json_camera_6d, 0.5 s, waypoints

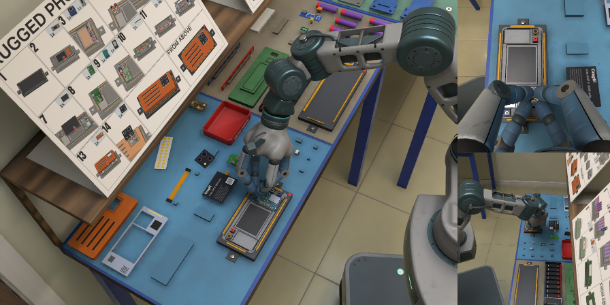R 66 77 1191, -19 87 46, -27 -50 82, 11, tips 0 -13 157, 14 0 157, 0 17 157, -16 0 157. Base. Camera 1061, -8 -58 -81
{"arm": {"position": [0.066, 0.077, 1.191], "rotation": [-0.945, -0.029, -0.325, -0.268, -0.500, 0.824], "gripper": 0.011, "thumb": [0.000, -0.013, 0.157], "index": [0.014, 0.000, 0.157], "middle": [0.000, 0.017, 0.157], "ring": [-0.016, 0.000, 0.157]}, "base": [0.000, 0.000, 0.000]}

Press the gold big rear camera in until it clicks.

{"arm": {"position": [0.065, 0.067, 1.178], "rotation": [-0.948, -0.041, -0.316, -0.254, -0.500, 0.828], "gripper": 0.045, "thumb": [0.000, -0.032, 0.157], "index": [0.031, 0.000, 0.157], "middle": [0.000, 0.033, 0.157], "ring": [-0.032, 0.000, 0.157]}, "base": [0.000, 0.000, 0.000]}
